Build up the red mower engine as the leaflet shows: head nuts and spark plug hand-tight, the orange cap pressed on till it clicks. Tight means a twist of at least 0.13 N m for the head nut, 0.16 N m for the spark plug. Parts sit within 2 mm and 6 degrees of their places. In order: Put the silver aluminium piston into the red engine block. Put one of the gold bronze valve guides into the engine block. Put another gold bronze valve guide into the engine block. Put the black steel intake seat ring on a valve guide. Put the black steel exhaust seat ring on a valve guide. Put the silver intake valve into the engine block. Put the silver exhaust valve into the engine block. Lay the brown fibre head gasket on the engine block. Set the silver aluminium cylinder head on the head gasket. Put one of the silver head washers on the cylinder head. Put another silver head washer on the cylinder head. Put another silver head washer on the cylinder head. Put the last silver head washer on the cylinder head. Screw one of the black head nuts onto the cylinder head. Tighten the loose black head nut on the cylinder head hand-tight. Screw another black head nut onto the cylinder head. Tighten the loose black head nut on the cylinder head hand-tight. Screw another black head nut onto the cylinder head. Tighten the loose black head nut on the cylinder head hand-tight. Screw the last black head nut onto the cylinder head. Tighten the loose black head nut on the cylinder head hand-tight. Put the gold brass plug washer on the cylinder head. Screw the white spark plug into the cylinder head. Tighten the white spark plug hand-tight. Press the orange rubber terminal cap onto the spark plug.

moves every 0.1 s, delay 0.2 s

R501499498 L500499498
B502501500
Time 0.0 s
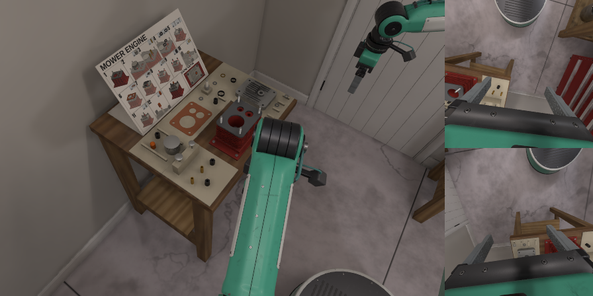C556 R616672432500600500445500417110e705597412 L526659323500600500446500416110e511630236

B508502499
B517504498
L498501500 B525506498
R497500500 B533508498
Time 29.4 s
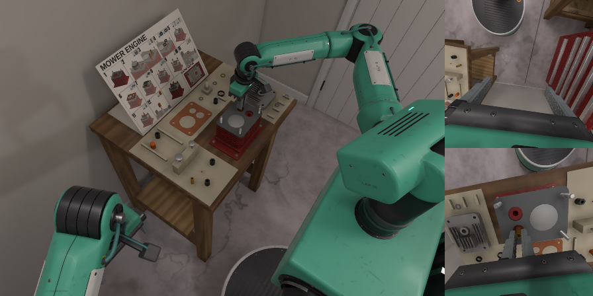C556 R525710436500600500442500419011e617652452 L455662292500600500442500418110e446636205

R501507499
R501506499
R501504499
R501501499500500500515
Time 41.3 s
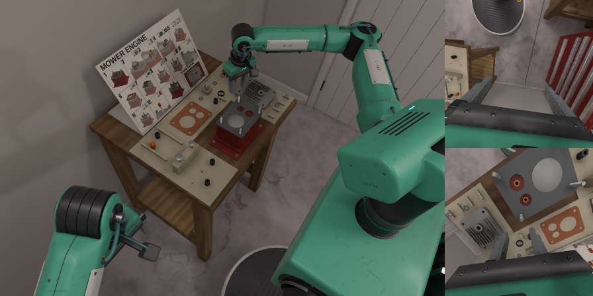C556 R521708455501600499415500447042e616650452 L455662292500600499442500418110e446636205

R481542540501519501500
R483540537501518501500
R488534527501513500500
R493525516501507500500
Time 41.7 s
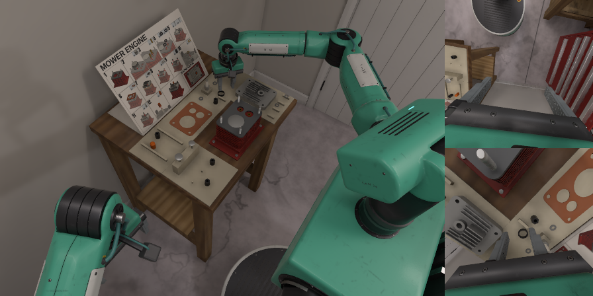C556 R513723471501600499404500471042e604657452 L455662292500600500442500418110e446636205

R498514507501503501500
R500504501501501501500
hold
hold
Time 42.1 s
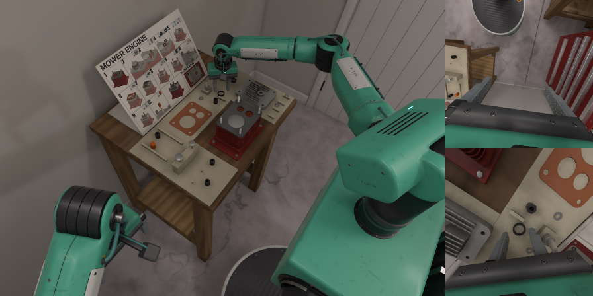C556 R510735480500600499401500484042e597662451 L455662292500600500442500418110e446636204

R500506499
R500512498
R500511499
R500505500
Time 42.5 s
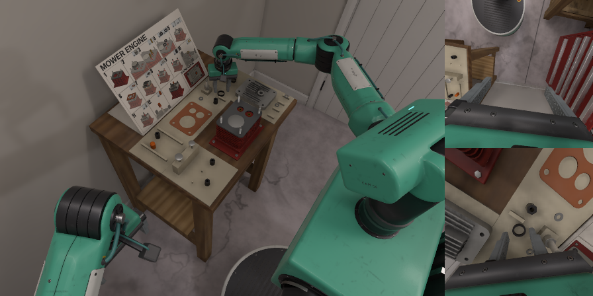C556 R509737480500600500401500484042e597662451 L455662292500600500442500418110e446636204

R501502499
R501501499
hold
hold
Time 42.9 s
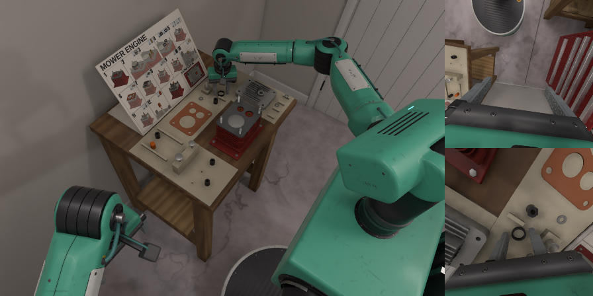C556 R509740480500600500401500484042e596664451 L455662292500600500442500418110e446636204

R501499499500500500460
R501499499500500500460
R501499499500500500471
hold
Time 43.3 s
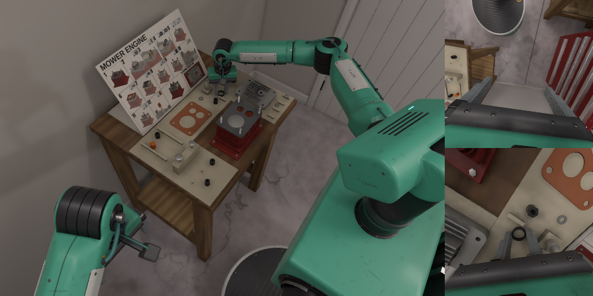C556 R509740480500600500401500484029e596664451 L455662292500600500442500418110e446636204

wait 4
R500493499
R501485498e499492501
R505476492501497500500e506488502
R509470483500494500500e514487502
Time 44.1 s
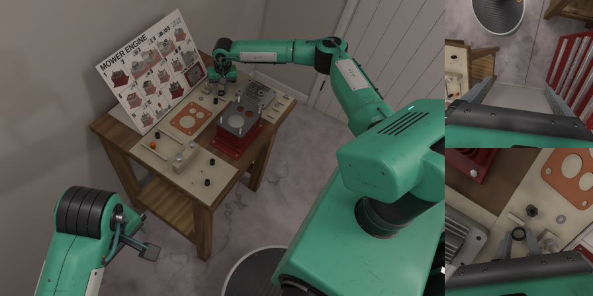C556 R509738479500600500401500484029e596663451 L455662292500600499442500418110e446636204

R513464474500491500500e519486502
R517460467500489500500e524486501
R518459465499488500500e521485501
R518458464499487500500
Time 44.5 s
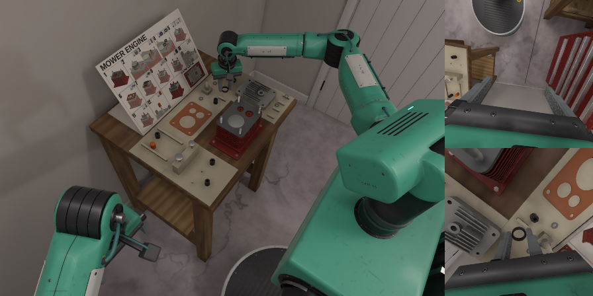C556 R514725471500600501404500474030e603657452 L455662292500600500442500418110e446636204

R518460464499487499500
R518462462500486499500
R521477456500484499500
R524492451499483499500
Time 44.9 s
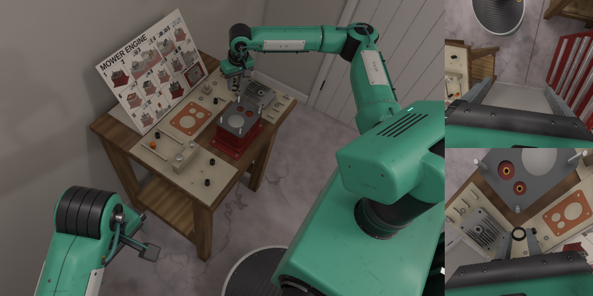C556 R521707455500600501411500455029e614651452 L455662292500600500442500418110e446636205

R523504452499483500500
R521512458499485500500
R513518473499491500500e506503499
R505520489
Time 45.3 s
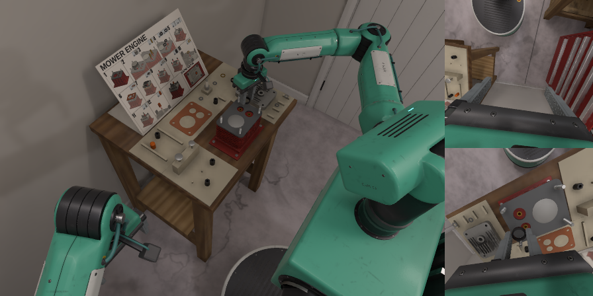C556 R531705436500600501424500434029e622650451 L455662292500600500442500418110e446636205

R501513498500499500500
R501505499
hold
hold
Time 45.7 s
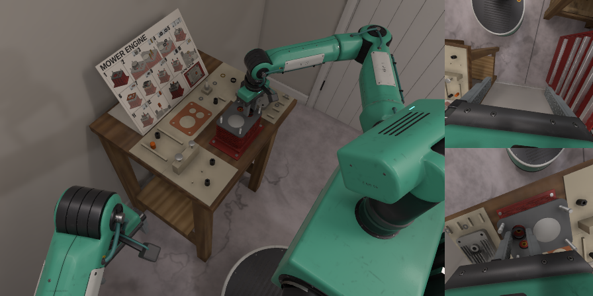C556 R533712431500600500428500430029e624652451 L455662292500600499442500418110e446636205

R501501500
R501503500
R501503499
R501503499
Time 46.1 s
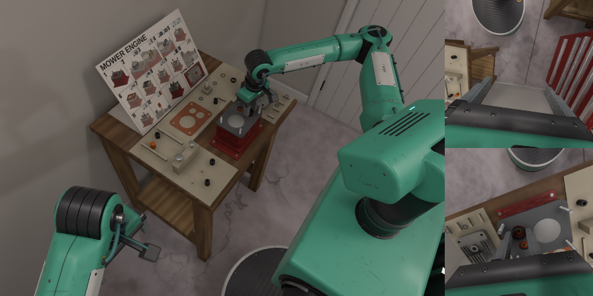C556 R533712431500600500428500430029e624652451 L455662292500600500442500418110e446636205

R500503499
R500503500
hold
R501501499
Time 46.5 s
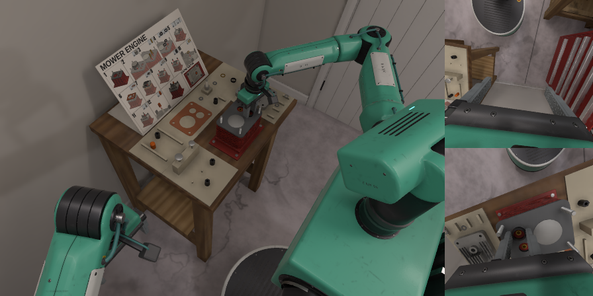C556 R533714431500600500428500430029e624652451 L455662292500600500442500418110e446636205

hold
hold
R501499499500500500514
R501499499500500500507
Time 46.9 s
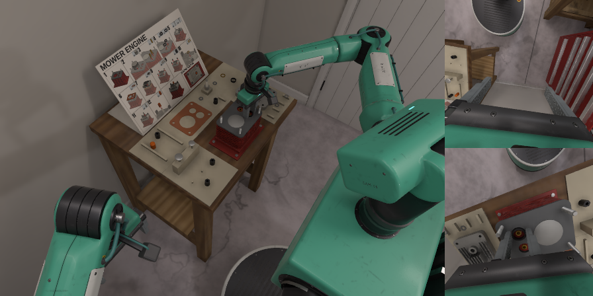C556 R533714431500600501428500430029e624653451 L455662292500600499442500418110e446636205

hold
hold
hold
hold
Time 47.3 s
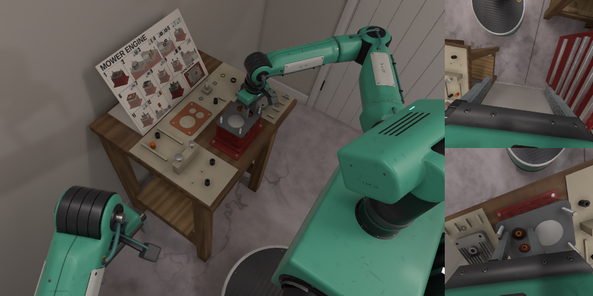C556 R533714431500600500428500430036e624653451 L455662292500600500442500418110e446636205

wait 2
R501493500
R501485501
R499476508
R498471519500501500504
R495480538
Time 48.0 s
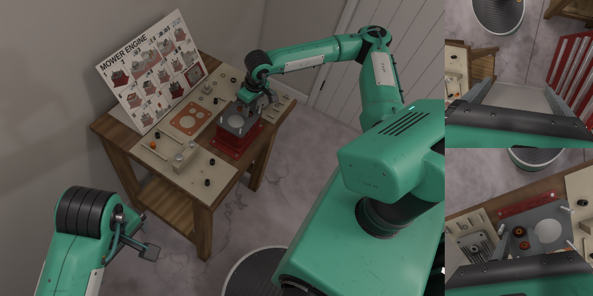C556 R533712431500600500428500430036e625652451 L455662292500600500442500418110e446636205

R493494554500502500497
R492508559500502500500
R492518558500502500500e488503503
R493525555500502500500e484504503
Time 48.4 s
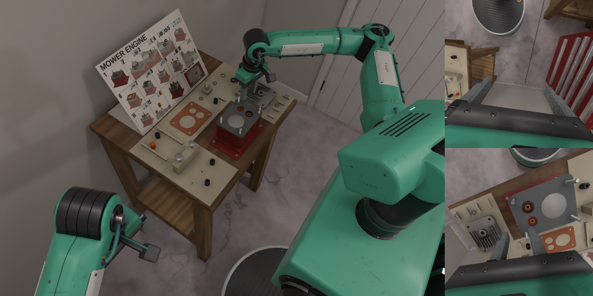C556 R531703447500600500427500432040e624650451 L455662292500600500442500418110e446636205

R494531553501502500500e480507503
R494534552501502500500
R493534553501502500500
R493534551501502501500
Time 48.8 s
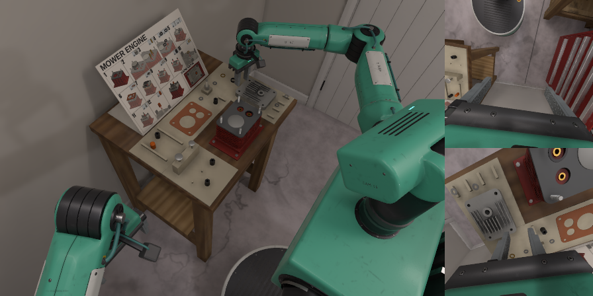C556 R528712469500600499425499434037e618652452 L455662292500600499442500418110e446636205

R493532547502502501500
R496528534
R498522521501501500500
R499512509
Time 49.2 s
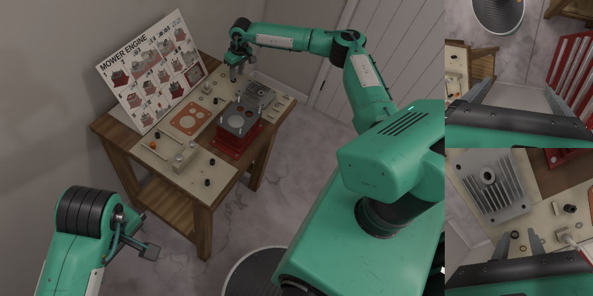C556 R524729494500600499423499436037e606658452 L455662292500600500442500418110e446636205

hold
hold
hold
R500506499
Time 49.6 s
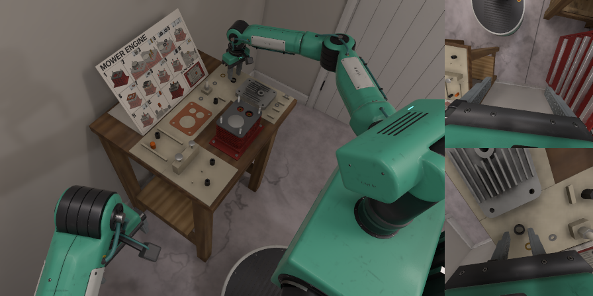C556 R523735500500600499422500437037e601661452 L455662292500600499442500418110e446636205

R499512499
R500511499
R501506499
R501502499
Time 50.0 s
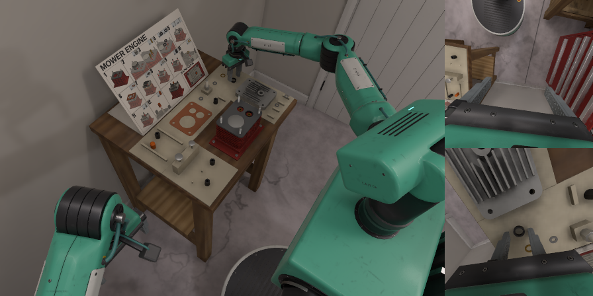C556 R523738500500600500422500437037e601662452 L455662292500600500442500418110e446636205

R501501499
hold
hold
R500499499500500500463
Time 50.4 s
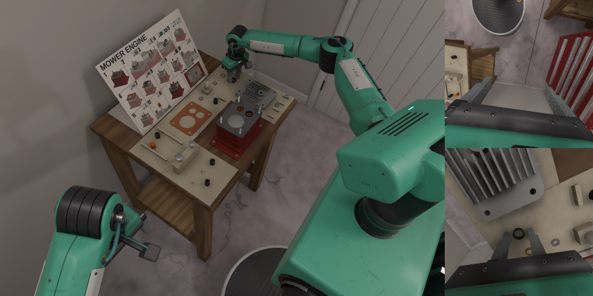C556 R523740500500600500422500437037e600663452 L455662292500600500442500418110e446636205

hold
hold
hold
hold
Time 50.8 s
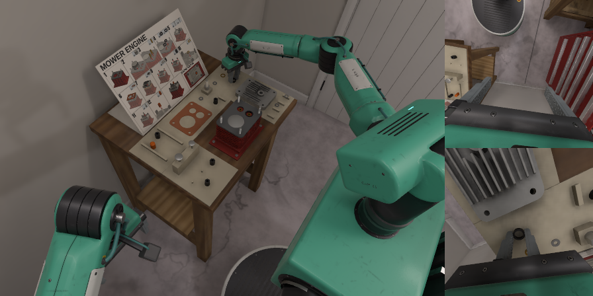C556 R523740500500600500422500437024e600663452 L455662292500600500442500418110e446636205

hold
R501492500
R501485498
R501478487
R501472474
R502468461
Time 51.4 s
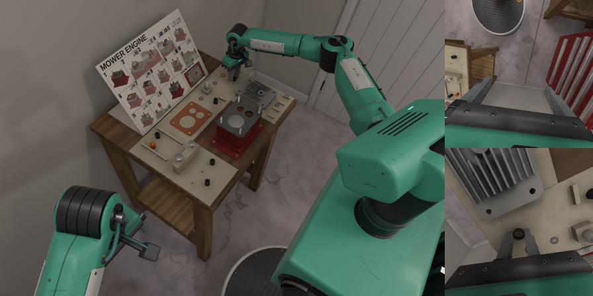C556 R523737500500600500422500437023e601662452 L455662292500600499442500418110e446636205

R502465452
R503465449
R502465448e514485500
R502465449
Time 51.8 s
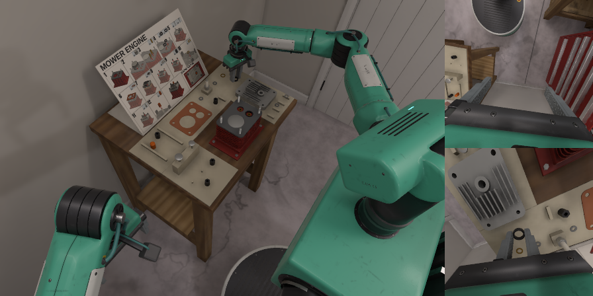C556 R524726487500600501422500437023e611657452 L455662292500600499442500418110e446636205

R502466449
R502470446
R503477445
R503491446
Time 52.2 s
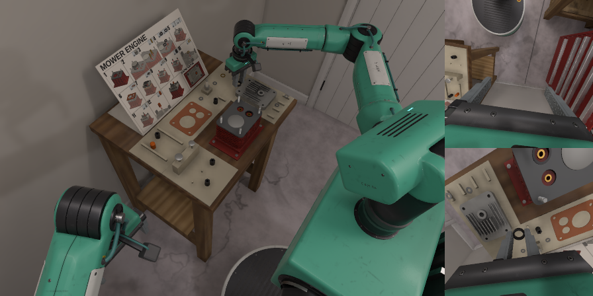C556 R524709463500600501422500437023e618651452 L455662292500600499442500418110e446636205

R502505450
R501517468
R501522488
R501515497
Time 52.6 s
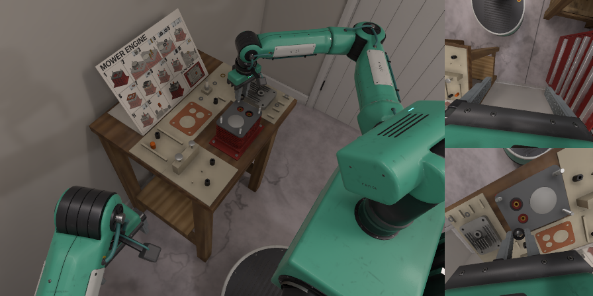C556 R525705439500600500422500437023e618650452 L455662292500600500442500418110e446636205

R501505499
hold
hold
R500501500
